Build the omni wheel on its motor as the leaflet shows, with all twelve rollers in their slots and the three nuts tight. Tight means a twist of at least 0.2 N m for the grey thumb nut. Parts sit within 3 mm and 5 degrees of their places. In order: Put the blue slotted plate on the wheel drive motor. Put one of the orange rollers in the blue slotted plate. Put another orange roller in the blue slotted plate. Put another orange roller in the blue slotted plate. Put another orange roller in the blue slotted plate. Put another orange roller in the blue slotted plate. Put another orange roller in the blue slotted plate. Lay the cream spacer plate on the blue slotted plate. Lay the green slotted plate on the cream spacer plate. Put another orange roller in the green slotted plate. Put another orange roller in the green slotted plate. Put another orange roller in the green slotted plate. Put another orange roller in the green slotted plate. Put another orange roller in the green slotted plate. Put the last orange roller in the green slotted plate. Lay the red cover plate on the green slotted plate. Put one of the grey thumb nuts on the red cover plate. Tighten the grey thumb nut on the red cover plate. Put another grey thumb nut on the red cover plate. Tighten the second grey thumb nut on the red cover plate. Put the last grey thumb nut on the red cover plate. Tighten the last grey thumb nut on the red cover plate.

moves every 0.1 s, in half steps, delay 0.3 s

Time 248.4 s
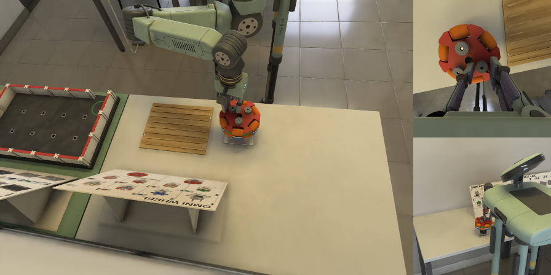C561 R497675372500600500405500531032e427628426

R500500500500378500500e500504498
R498500500500378500500e499498504
R500500500500378500500e500498502
R498500500500378500500e500502500
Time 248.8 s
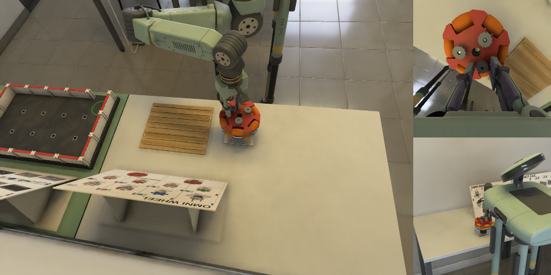C561 R497676372500600500415500448032e426629426

R500500502500378500500e502496502
R498500500500380500500e500502500
R498498500500378500500e502494502
R500500500500378500500e498510498
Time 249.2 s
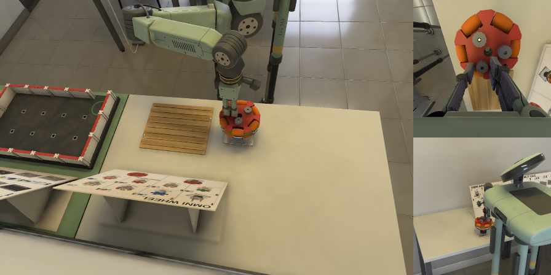C561 R497675372500600500485500401032e426629426

R500500500500378500500e500502500
R502500500500378500500e503498497
R500500498500378500500e502494498
R500502498500380500500e502496498
